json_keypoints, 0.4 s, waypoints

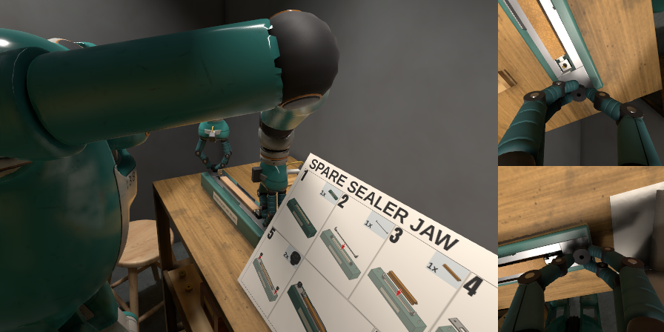R 436 -64 78, 0 0 -100, 0 -100 0, 14, tips 0 -17 144, 12 18 146, -12 11 144. L 378 242 82, 0 0 -100, -94 33 0, 14, tips 0 15 144, 12 -11 145, -12 -20 147. Base. Camera 182 -606 486, 31 85 -42, 94 -32 5
{"right": {"points": [436.8, -63.6, 198.4, 436.4, -46.8, 78.4, 436.4, -81.2, 78.5], "thumb": [0.0, -17.1, 144.0], "index": [11.5, 17.9, 145.9], "middle": [-11.5, 10.9, 144.4]}, "left": {"points": [377.6, 242.4, 202.5, 362.1, 247.8, 82.4, 394.0, 236.7, 82.5], "thumb": [0.0, 15.5, 143.5], "index": [11.5, -11.3, 145.2], "middle": [-11.5, -19.6, 146.8]}, "base": [0.0, 0.0, 0.000]}

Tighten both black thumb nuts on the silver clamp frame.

{"right": {"points": [435.5, -68.1, 202.3, 418.9, -55.5, 82.3, 452.0, -80.8, 82.3], "thumb": [0.0, -20.3, 144.2], "index": [11.5, 22.3, 146.0], "middle": [-11.5, 14.9, 144.4]}, "left": {"points": [380.0, 242.4, 206.2, 362.9, 230.0, 86.1, 398.3, 255.6, 86.4], "thumb": [0.0, 20.7, 143.7], "index": [11.5, -19.3, 145.2], "middle": [-11.5, -22.9, 146.5]}, "base": [-0.2, 0.0, 0.000]}
